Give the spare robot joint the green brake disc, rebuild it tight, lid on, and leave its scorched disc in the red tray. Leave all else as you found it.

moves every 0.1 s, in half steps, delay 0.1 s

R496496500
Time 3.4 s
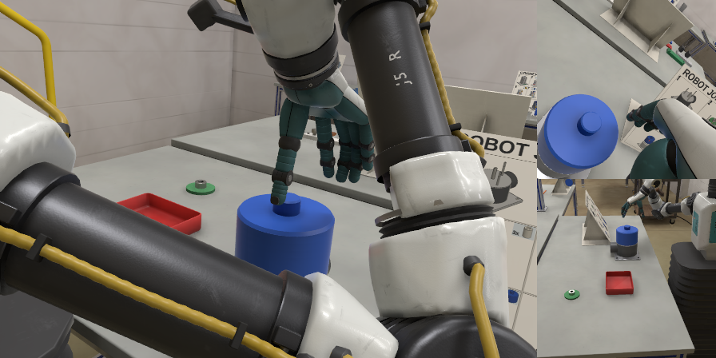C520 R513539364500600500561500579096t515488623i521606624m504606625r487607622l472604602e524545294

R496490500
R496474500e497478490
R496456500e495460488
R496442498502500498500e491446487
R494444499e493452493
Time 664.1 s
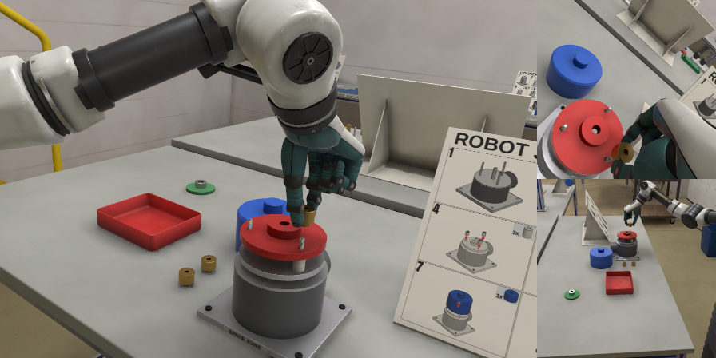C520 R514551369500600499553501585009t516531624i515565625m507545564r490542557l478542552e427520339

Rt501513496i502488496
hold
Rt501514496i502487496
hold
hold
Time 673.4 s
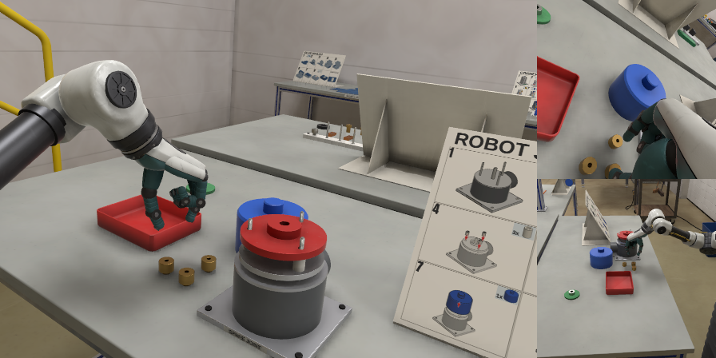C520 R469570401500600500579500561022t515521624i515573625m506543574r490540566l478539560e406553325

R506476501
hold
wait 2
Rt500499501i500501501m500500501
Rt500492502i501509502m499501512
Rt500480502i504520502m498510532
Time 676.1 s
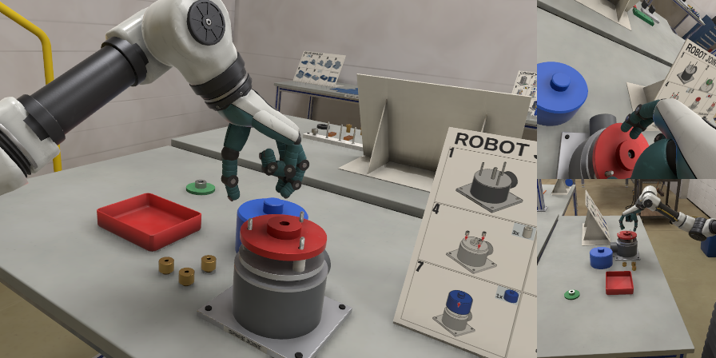C520 R502550383499600500591501541056t515513624i523584626m506583625r490540566l479539560e419537331

R538522474498514500500t500497500i500498500
R518530484498508498500r500500501l500500501
R505530493
R498518498
hold
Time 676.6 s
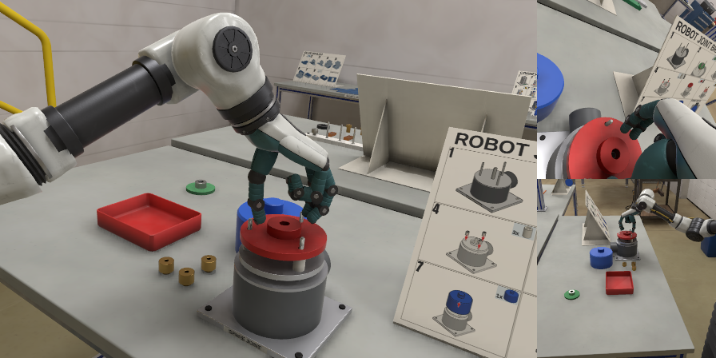C520 R509556378499600499594501533055t515512624i523582626m506582625r490540566l479539560e420537336

R496496500
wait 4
R494496501
hold
hold
hold
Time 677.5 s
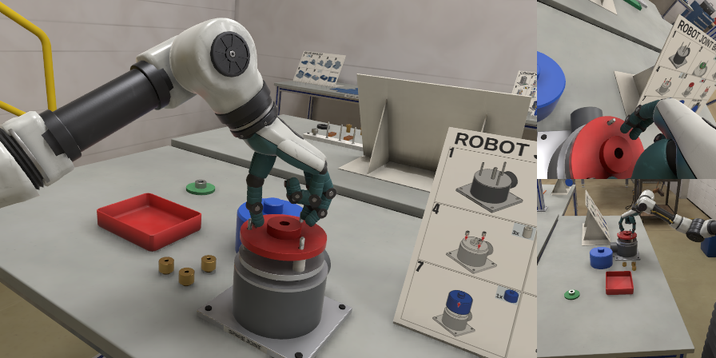C520 R509557378499600499594501533056t515512624i523582626m506582625r490540566l479539560e419538335

hold
R498498500
R498500500
hold
R496500500
R498500500
R498502500
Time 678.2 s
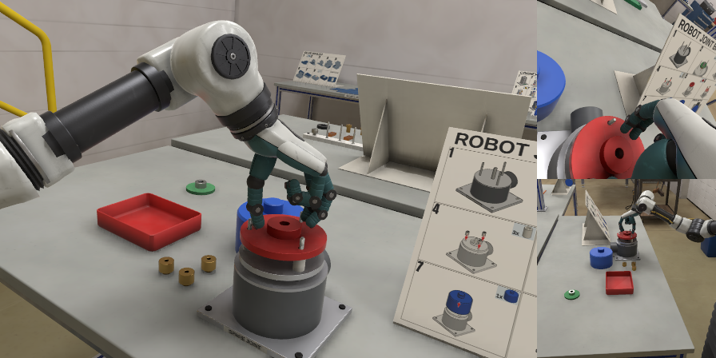C520 R509558379499600499594501533056t515512624i523582626m506582625r490540566l479539560e419538336

R498502500
R498502500
R498500500
R498500500
R498500500
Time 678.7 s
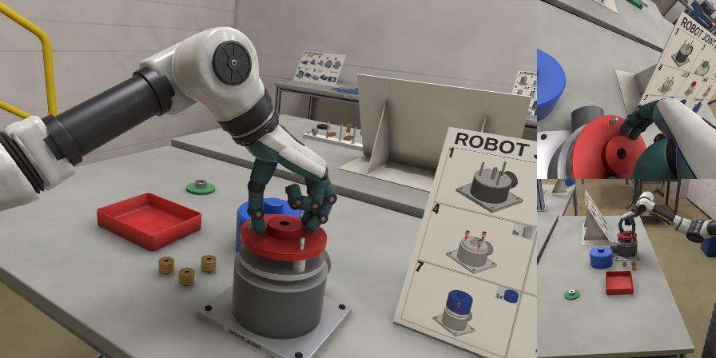C520 R510559379499600499594501533056t515512624i523582626m506582625r490540566l479539560e419538336

R496502500
hold
R496496500
hold
Ri501500500
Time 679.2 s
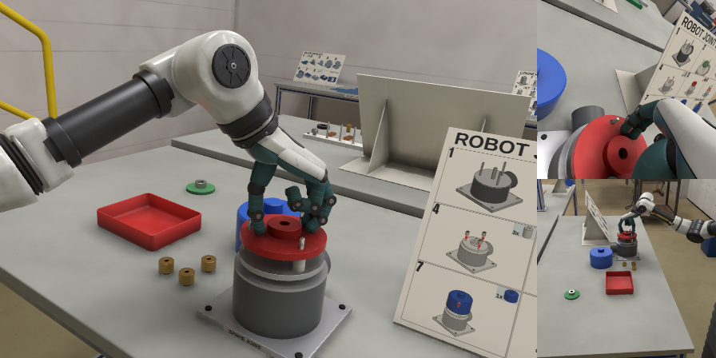C520 R510560379500600499594501533056t515512624i523582626m506582625r490540566l479539560e419539336

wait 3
Rt500502500i500499499m500499500
Rt500505500i500495500m500495500
R496496498t500505500
Rt500505500i500495500m500495500
Rt500501500i500499500m500499500
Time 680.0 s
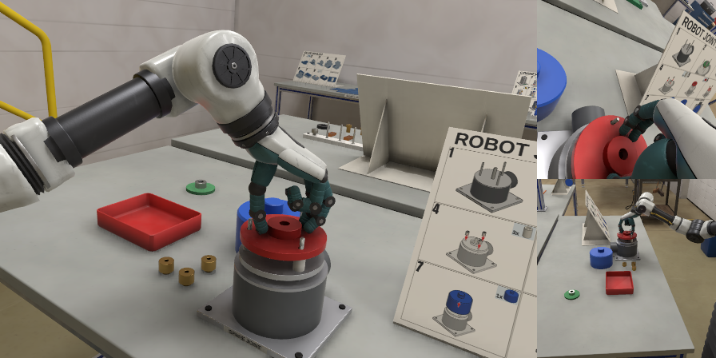C520 R510560379500600499594501533047t515516624i524578625m506578625r490540566l479539560e419539336

Rt500505500i499497500m500498500r500500499l500500499
Rt500510499i499495500m500496499r500500497l500500497
Rm500495499l501500497
Rt501510498i500495499m500495499r500500497
Ri500494499r500500497l501501497
Rt501507499i500495499
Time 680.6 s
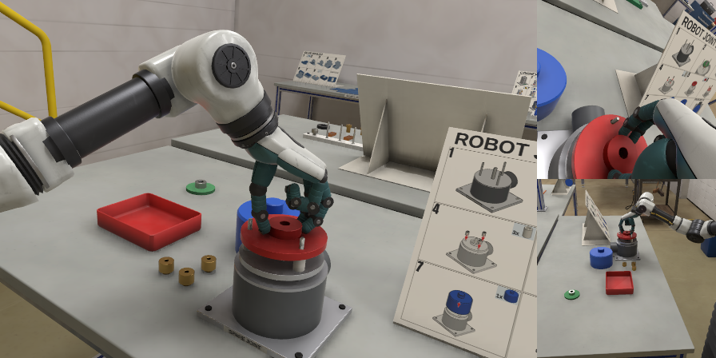C520 R510560379499600499594501533040t515519624i524575625m506574625r490540562l479539556e419539336

Rt500506500i500497500m500498500r500500497
Rt500504500r500501498l500501498
Rt500503500i499498500m500499500l500501499
Rr500501500l500500501
Rt500502500i499499500m500499500r500500502
Ri500499500l500499502
Rr500500502l500499502
Rt501505499i500498499r500500502
Rt501511498i499495499m500496499r500500501
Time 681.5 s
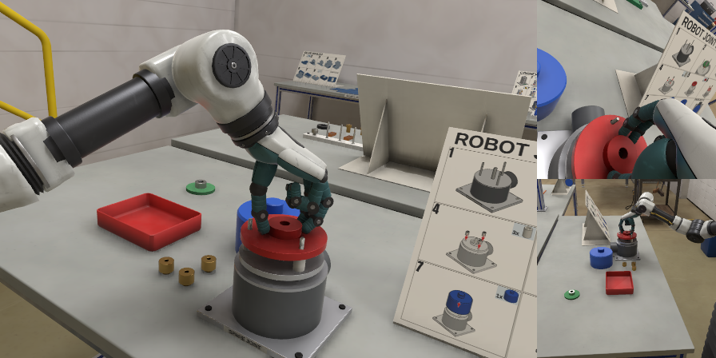C520 R510560379499600499594501533041t515518625i524575625m506574625r490541562l479540556e419539336

Rt502518496i499491498m500492498r500501498l500501498
Rt502520495i499490498m500490497r500500497
Rt502520495i499489498r500500497l501501498
Rr500501497l501501498
Rr500501497l500501498
Rl500500498
Rr499501498l500501498
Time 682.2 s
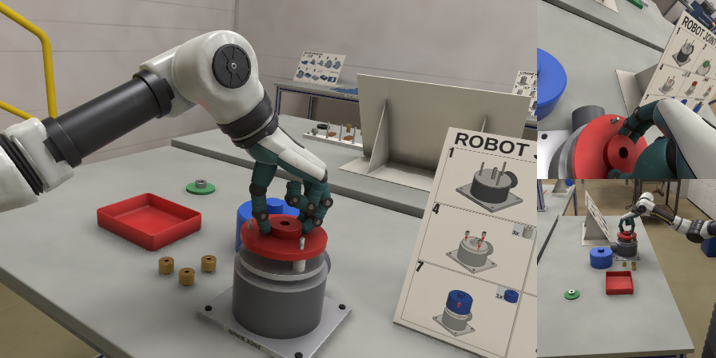C520 R510560379499600499594501533039t515520624i524574625m506573625r490542558l479541553e419539336

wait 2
R496494498
R496492498
R496490498
R496488500
R496486500
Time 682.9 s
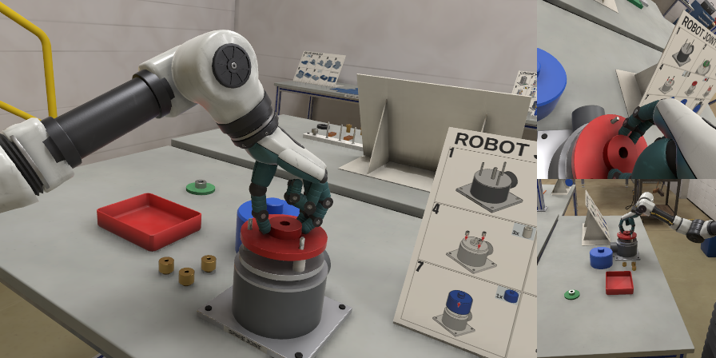C520 R509560379499600499594501533039t515520624i524574625m506574625r490543556l478542551e419539336

R496484500
R496482500
R498482500
hold
R496488500
